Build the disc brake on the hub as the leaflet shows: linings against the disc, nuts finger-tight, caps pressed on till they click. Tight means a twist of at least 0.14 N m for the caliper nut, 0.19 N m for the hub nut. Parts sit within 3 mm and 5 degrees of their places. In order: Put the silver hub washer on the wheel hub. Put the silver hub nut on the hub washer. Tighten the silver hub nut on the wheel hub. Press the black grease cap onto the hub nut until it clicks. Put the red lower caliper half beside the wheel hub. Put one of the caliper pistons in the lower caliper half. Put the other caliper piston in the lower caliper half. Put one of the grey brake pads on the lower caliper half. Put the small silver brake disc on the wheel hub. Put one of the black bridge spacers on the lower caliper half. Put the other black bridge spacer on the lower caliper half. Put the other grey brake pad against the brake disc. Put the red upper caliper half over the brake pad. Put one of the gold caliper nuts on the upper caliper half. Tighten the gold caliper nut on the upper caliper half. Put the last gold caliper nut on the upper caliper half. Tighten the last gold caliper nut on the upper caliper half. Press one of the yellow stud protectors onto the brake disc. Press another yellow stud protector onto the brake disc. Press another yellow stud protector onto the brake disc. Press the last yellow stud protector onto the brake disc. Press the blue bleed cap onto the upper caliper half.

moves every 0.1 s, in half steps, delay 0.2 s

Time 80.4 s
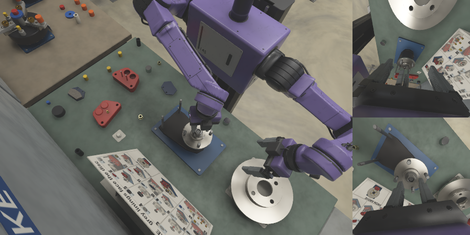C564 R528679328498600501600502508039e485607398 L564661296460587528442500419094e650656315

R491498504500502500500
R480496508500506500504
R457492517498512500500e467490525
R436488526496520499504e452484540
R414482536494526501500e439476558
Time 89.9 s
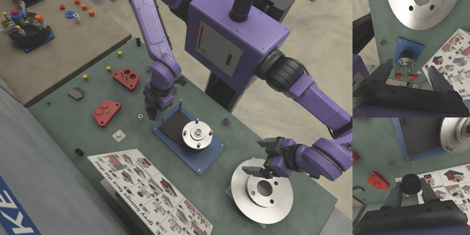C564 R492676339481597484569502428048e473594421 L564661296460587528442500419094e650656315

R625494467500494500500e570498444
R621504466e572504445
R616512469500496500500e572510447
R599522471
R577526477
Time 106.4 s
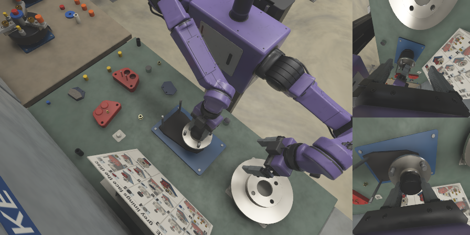C564 R527688327481597483572502431048e494601399 L564661297460587528442499419094e650656315

hold
hold
hold
hold
R498516498
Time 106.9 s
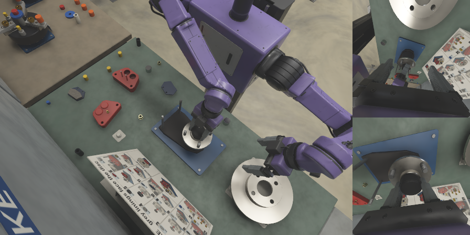C564 R528689327481596481572501431048e494601399 L564660297460587528442499419094e650656315

R497512497
R497508497e491508496
R497504497
R497502497
R497502497502500498515
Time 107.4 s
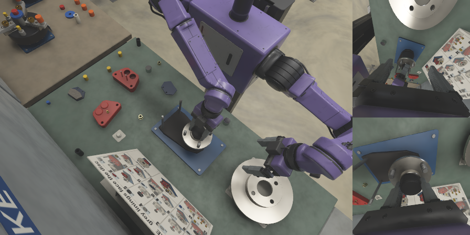C564 R528689327481596482572501431048e493601399 L564661296460587528442500419094e650656315

R497502497502500498507
R498502498
hold
hold
hold
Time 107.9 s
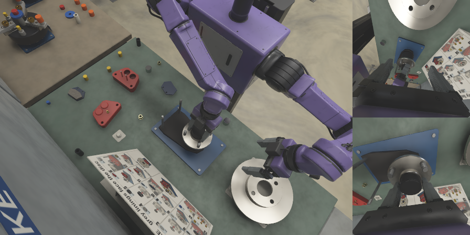C564 R527689327482597483572501431055e493601399 L564661296460587528442500419094e650656315

hold
hold
hold
R500498502
R502494502
R503492503
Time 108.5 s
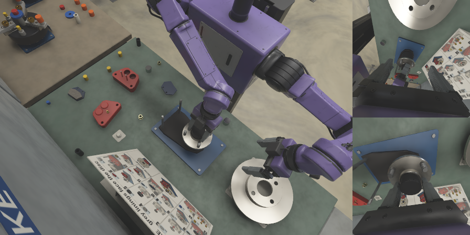C564 R527689327482597483572501431055e493601399 L564661296460587528442500419094e650656315

R503492503
R502494502
hold
hold
hold
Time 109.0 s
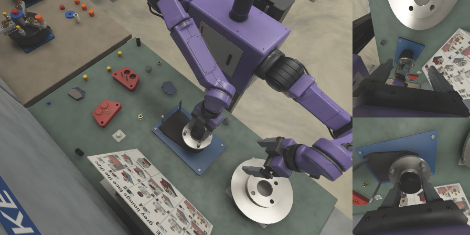C564 R528688327482597483572501431055e493600400 L564661296460587528442500419094e650656315

R500500500500500500460
R500500500500500500460
R500500500500500500460
R500500500500500500490
R500502500500500500490
R500506500500500500490
R500510500
R500514500
R500518500
R500522500
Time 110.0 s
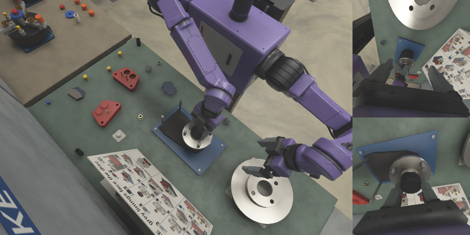C564 R528688327482597483572501431048e493600399 L564661296460587528442500419094e650656315

R500524500
R500526500
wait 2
R500522500
R500516500
R500512500
R500508500
hold
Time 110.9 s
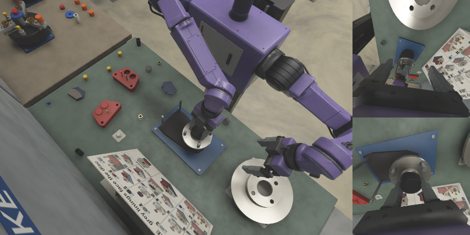C564 R528688327482597483572501431048e493600400 L564661296460587528442500419094e650656315

R500508500500500500514
R500508500500500500507
hold
hold
R500498500
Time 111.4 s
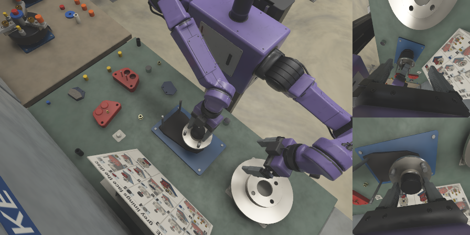C564 R528689327482597483572501431055e494600399 L564661296460587528442500419094e650656315

hold
hold
hold
R500500500500500500497
R500500502500500500496
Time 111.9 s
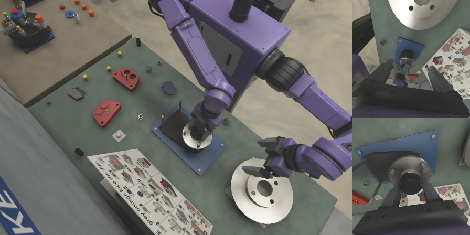C564 R528689327482597483572501431055e494600399 L564661296460587528442500419094e650656315

hold
R500500500500500500497
R500500500
hold
hold
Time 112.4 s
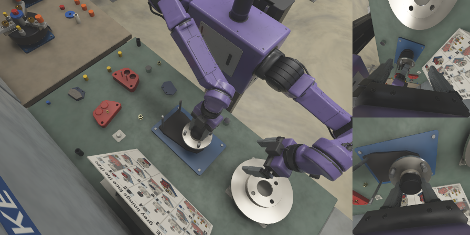C564 R528688327482597483572501431049e494600399 L564661296460587528442500419094e650656315

hold
hold
R500498500
R500496500
R500494500
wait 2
R500492500500500500496
R500492500500500500509
R500490500e492502500
Re492502500
hold
R500500502
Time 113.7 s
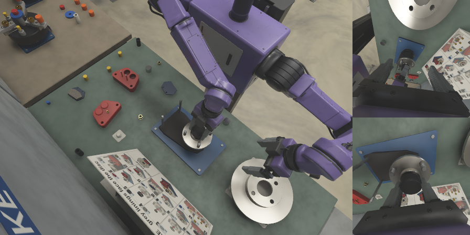C564 R528687327482597483572501431049e493600400 L564661296460587528442500419094e650656315

R500500502
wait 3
R500498500
hold
R500496500
R500496500
hold
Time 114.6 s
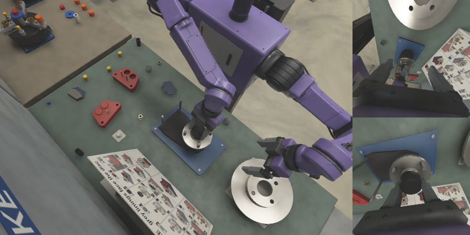C564 R528687327482597483572501431049e493600400 L564661296460587528442500419094e650656315

hold
hold
R500498500500500500490
hold
R500494502
R500490502
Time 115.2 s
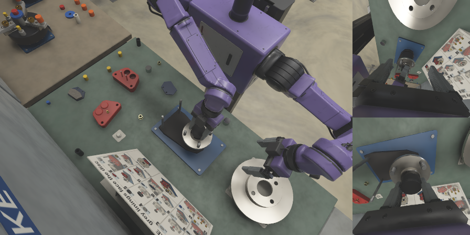C564 R528686327482597483572501431048e493600400 L564661296460587528442500419094e650656315

R500486502
R500484502
R500484500
R500486500
R502490500
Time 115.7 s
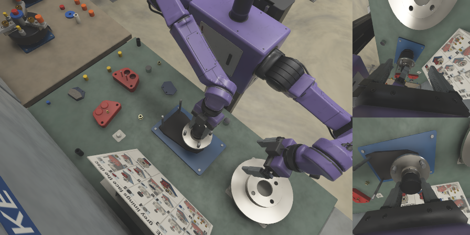C564 R528684327482597483572501431048e493599401 L564661296460587528442500419094e650656315

hold
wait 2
R498500500
R498504500
R498508500
R500512500
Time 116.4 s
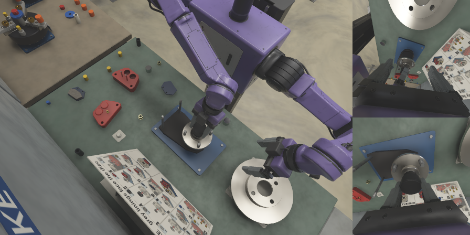C564 R528683327482597483572501431048e493599401 L564661296460587528442500419094e650656315

R500516502
R502518502
R500518502
R500516500
R500514500
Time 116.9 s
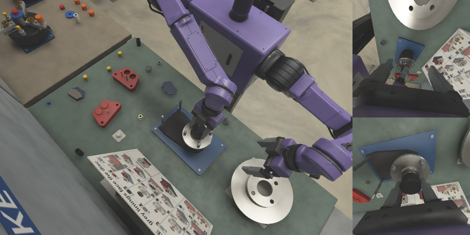C564 R528685327482597483572501431048e493599400 L564661296460587528442500419094e650656315

R500512500
hold
R500506500
hold
hold
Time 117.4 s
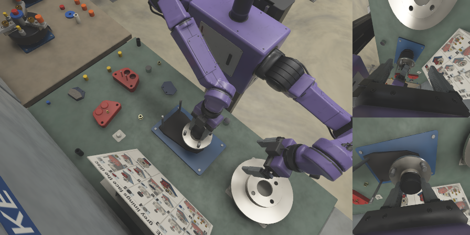C564 R528688327482597483572501431048e494600399 L564661296460587528442500419094e650656315

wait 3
R500504500
R500506500
R500508500e495508497
R500512500
R500514500
hold
R500516500
R500518500
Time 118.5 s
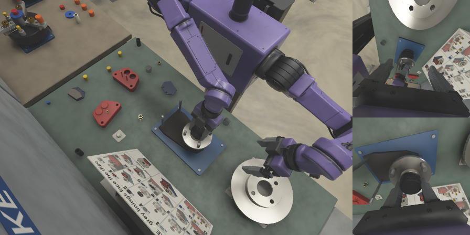C564 R528688327482597483572501431048e493601399 L564661296460587528442500419094e650656315

R500520500
hold
R500522500
hold
R500524500
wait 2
R500518500
R500514500
R500508500
R500504500
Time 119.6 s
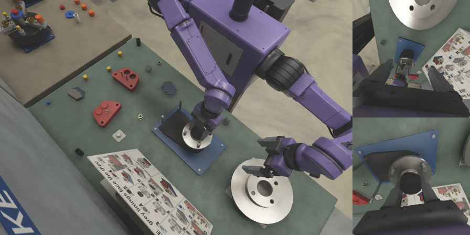C564 R528688327481597483572501431048e493601399 L564661296460587528442500419094e650656315

R500502500
R500502500500500500514
R500502500500500500508
hold
hold
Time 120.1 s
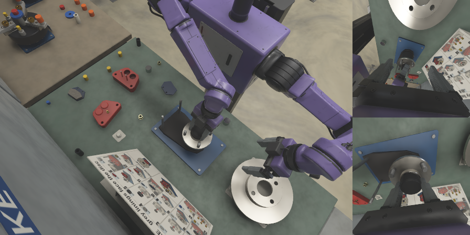C564 R528688327481597483572501431060e493601399 L564661296460587528442500419094e650656315

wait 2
R500490500
R500480500
R500464500
R500456502e491488512
R500456502e491490512
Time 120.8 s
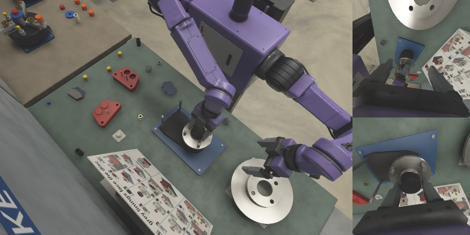C564 R528687327482597483572501431056e493600400 L564661296460587528442500419094e650656315

R500462502e493492511
Re498494508
R500488500
hold
hold
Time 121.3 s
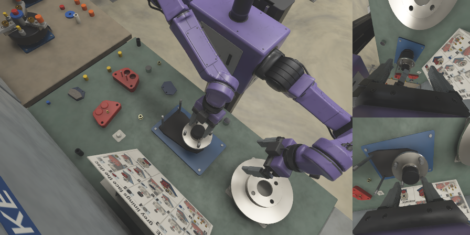C564 R528679327482597483572501431056e492598402 L564661296460587528442500419094e650656315

hold
R495500503500496498500
R492498508502490498500
R484496517502482498500
R478492524504474499500
R470490532507466497500
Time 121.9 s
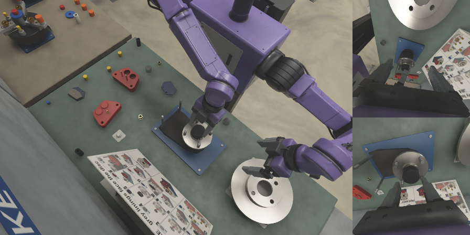C564 R527679328483597483574501433056e490598403 L564661296460587528442500419094e650656315

R465488537507458495500
R460486540509454496500e424514536
R460486542509452496503e424518536
R460486542509454498500e428522537
R461488542509454498495
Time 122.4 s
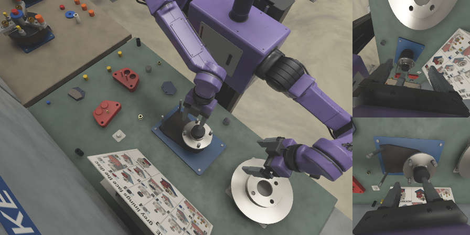C564 R520676335490598483590502456056e476599410 L564661296460587528442500419094e650656315

R462490540509452498500
R460494540509452498500
R460498542506452499500
R457500543506452501500e446530539
R459502546505452503500e448532539
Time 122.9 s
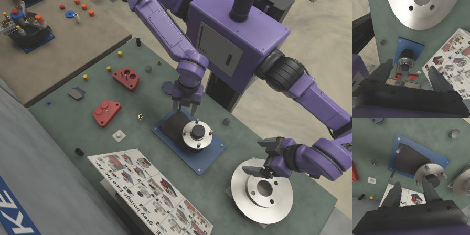C564 R512674344497599486599502489054e463604419 L564661296460587528442500419094e650656315

R457502543505452503500
R457504543505452503500
R458504542503452503500
R456504541503452503500
R456504541503452503500e465532543
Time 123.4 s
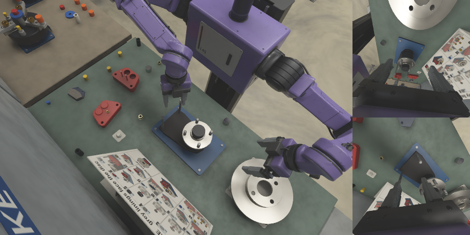C564 R502674353499599489597503524054e453610428 L564661296460587528442500419094e650656315

R453506543505452503500e467534544
R453506543505452505500e469536546
R453506543505452505500
R454506541503454505500
R454506541503454503500
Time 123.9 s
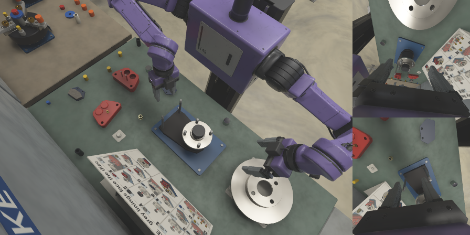C564 R492675362501600491582504556054e446617437 L564661296460587528442500419094e650656315

R455506543503452503500
R457506543505452503500
R457506543505452503500e483532545
R456506541505452503500
R454508541503452505500
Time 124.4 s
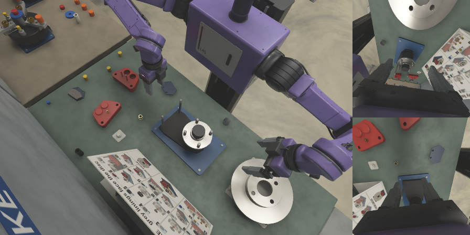C564 R483676370501600494558504581054e443623448 L564661296460587528442500419094e650656315

R452508540503452505500
R453506543503452505500
R455506545505452503500
R455506543505452503500
R455510543503452503500
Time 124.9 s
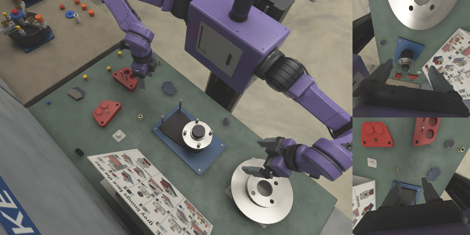C564 R473678379500600496526504596054e441629458 L564661296460587528442500419094e650656315

R458512542502452502500e499534547
R460520540502452502500
R460526540502452502500
R460532538502452502500
R460534538502452500500
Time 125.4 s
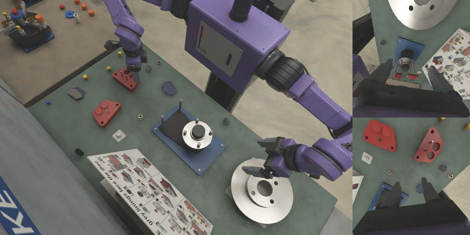C564 R464680387499600498491502600054e441636468 L564661296460587528442500419094e650656315

R458536538500452500500
R458536538500452500500
R458534538500452500500
R457534535500452500500
R459534536500452500500
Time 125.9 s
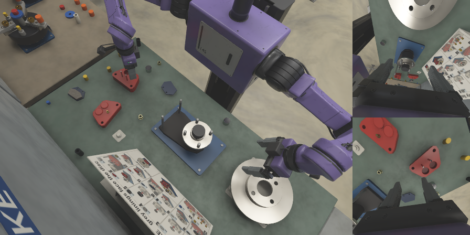C564 R455688395500600498458502591054e443642479 L564661296460587528442500419094e650656315

R461534536500452502500
R464530533500456502500
R470528530500460502500
R477522521500470500500
R484516515500480500500
